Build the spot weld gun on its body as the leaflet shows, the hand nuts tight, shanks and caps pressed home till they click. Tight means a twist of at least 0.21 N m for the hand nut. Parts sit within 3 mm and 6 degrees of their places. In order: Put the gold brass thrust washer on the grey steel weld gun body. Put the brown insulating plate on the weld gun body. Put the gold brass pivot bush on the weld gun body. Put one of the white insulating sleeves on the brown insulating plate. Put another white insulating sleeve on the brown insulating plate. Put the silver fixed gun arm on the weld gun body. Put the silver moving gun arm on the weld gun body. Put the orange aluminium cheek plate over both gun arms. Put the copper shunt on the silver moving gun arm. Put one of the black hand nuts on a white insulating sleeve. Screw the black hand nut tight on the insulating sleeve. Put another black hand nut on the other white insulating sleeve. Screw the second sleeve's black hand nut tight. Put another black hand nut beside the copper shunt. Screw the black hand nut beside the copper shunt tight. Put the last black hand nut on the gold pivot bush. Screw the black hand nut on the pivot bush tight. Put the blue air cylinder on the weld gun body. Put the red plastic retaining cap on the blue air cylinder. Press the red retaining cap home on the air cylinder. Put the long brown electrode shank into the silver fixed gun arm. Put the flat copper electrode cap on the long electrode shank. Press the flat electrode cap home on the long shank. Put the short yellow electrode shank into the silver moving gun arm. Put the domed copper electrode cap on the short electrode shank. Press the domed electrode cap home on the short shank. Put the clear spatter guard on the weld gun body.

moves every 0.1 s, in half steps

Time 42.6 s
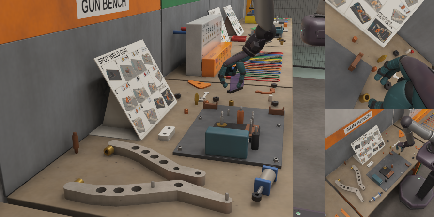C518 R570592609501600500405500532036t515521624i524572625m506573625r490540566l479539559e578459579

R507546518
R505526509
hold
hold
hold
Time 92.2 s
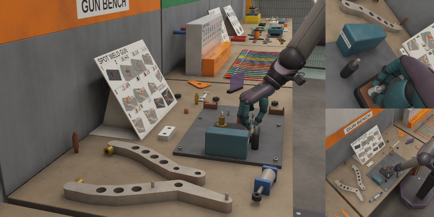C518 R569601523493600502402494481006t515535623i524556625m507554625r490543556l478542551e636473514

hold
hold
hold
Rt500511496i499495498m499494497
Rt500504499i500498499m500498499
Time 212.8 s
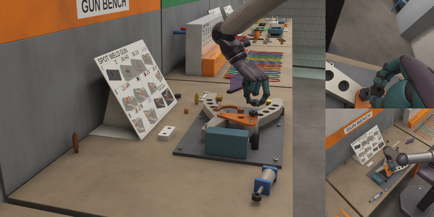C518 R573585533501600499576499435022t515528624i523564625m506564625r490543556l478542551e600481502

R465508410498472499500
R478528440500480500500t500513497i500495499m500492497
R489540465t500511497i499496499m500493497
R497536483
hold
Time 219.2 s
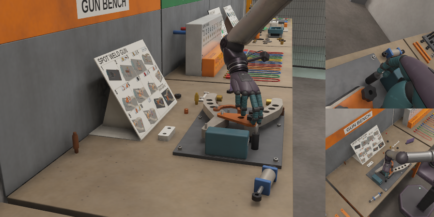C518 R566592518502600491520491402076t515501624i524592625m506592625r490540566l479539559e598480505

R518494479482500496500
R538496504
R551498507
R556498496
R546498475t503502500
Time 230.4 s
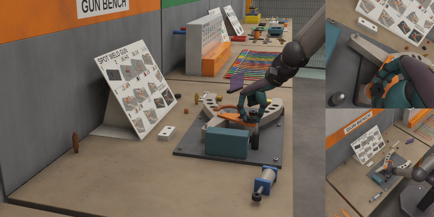C518 R569595523500600500424501564019t511529624i524563625m506563625r490542556l478542551e636472478

R504496500500570500500e561564461
R504498500500570500500
R504498502500572500500
R504498502502572501500t512532487
R504498502500572500500
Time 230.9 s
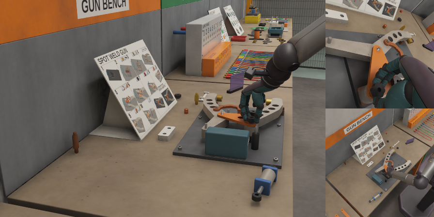C518 R569595522499600500462500593018t508529623i524562625m506564625r490543556l478542551e644484472

R504498502501572498500t516532487
R505498502501568498500
R505496502501550498500
R504496502500530500500t518532486m499483492
hold
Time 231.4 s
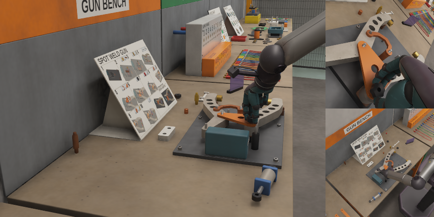C518 R569595523500600501495499600018t507529623i525561625m506564625r490543556l478542551e641490472

Rt520533486
hold
hold
Rt521533485i496483493
R502498501
Rt512517495i497491497m501492497
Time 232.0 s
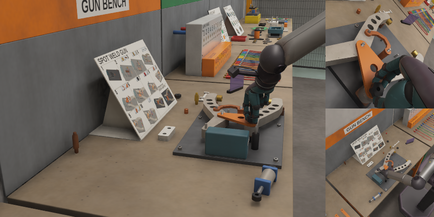C518 R569595523500600500497500600018t509530623i525563625m505563625r490543556l478542551e641490472

Rt499500500i500499500m500501500
Rt499497500i500501500m500503500
Rt500496500i500503500m500505500
R502498501t503490500i500510499m500511500r500499502l500499501
Rt506489500i500512499m501512500r500500504l501498505
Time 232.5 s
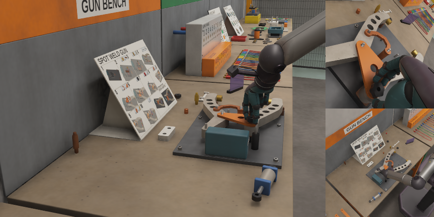C518 R569595522500600500498500600033t509522623i525569625m505572625r490543557l478542552e640490472

Rt505493501i498509500m501506500r500499504l500499503
Rt504499501i498503501r500497504l501498505
Rm501501501r500498504l500499504
Ri500498500r500499505
hold
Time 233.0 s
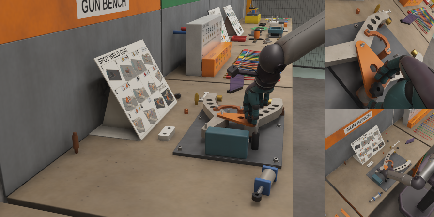C518 R569594522500600500498500600040t514519624i524575626m506574625r490540564l478539558e640490472

Rt501500500r500500502l501500501
R502496501r500500501l501500501
R501492503
R501480503
R502468501
R502466501
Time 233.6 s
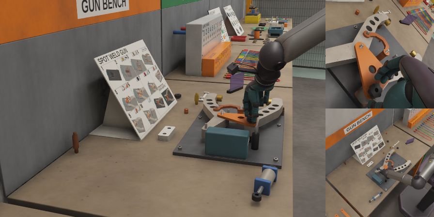C518 R569592523500600500498500600040t515519624i524574625m507575626r490540566l479539559e641488472

R502476501
Rm500499500
hold
hold
hold
R500480509500498500500i500501500m500501500
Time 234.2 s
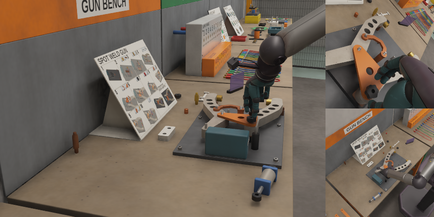C518 R569589522500600500498500600040t515519624i524574625m506574626r490540566l479539559e641486472

R500464520500492500500
R498462543500482500500
R497474566500470500500
R494490589500460500500
R492502603500454500500
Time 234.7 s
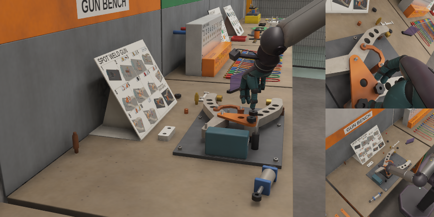C518 R568584531500600500484500599041t515519624i524575625m507575626r490540566l479539559e640480474

R490508612500450500500
R491510614500448500500
R492510617500448500500
R492508617502448501500
R493508615501448503500
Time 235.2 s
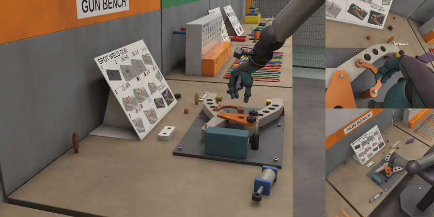C518 R566586554501600500451501587041t515519624i524575625m507575626r490540566l479539559e620468488

R493508615501448503500
R492508612499448502500
R492508612499448502500
R490508612499448502500
R492510612499448502500
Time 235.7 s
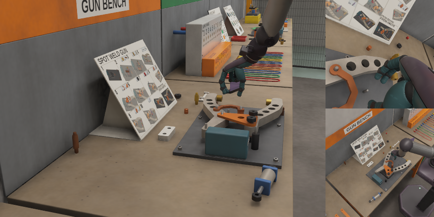C518 R564589577501600501423501564041t515519624i524575625m507575626r490540566l479539559e596458523

R492510612497448501500
R494510613497448501500e467504680
R493510615497448501500
R494510613497448501500
R493510615499448502500
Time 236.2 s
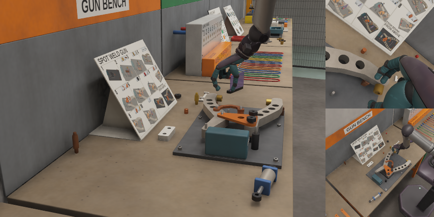C518 R561591599501600500405501532041t515519624i524575625m507575626r490540566l479539559e589458559

R495510616499448502500e512524641
R495510616499448502500e514534626
R496512614500448500500
R495514609500452500500
R498522600500456500500
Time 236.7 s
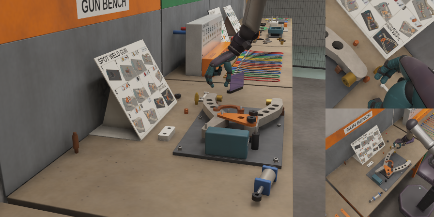C518 R558593622500600500400500497041t515519624i524575625m507575626r490540566l479539559e592465584

R500536574500466500500
R502544549500476500500
R502536525
hold
R501508503
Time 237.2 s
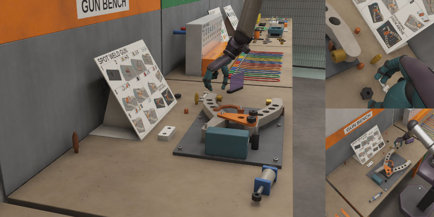C518 R558600632500600500402500481041t515519624i524575625m507575626r490540566l479539559e592475593

R501502498500500500500
hold
hold
R502504501500488500500
R502508501500476500500
R502510501500466500500
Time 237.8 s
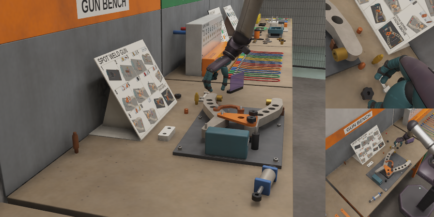C518 R558601632500600500403500476041t515519624i524575625m507575626r490540566l479539559e592477594

R502512501500462500500
R503512499500460500500
R503514499500460500500
R501512498500460500500
R501514498500464500500
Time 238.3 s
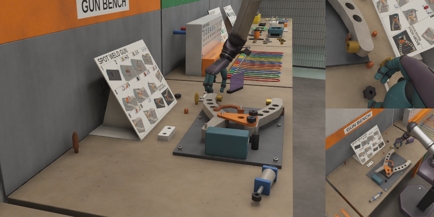C518 R558604632501600500413500451041t515519624i524575625m507575626r490540566l479539559e592483596

R501516498500474500500
R503522499
R502532501
R503538499
R503530499
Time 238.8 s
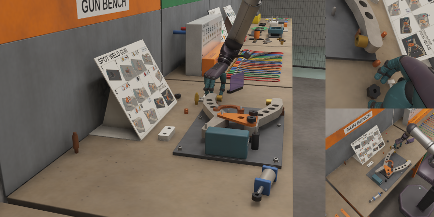C518 R558609632501600500419501441041t515519624i524575625m507575626r490540566l479539559e592489598

hold
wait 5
R501500498
hold
hold
R501500498t500505500i500495500m500494500
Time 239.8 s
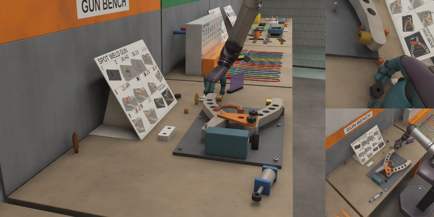C518 R558612632501600500419501441041t515519624i524575625m507575626r490540566l479539559e592491599

hold
Rt500505500i500495500m500494500
Rt500505500i500495500m500494500
Rt500504500i500495500m500494500
Rt500504500i500495500m500494500
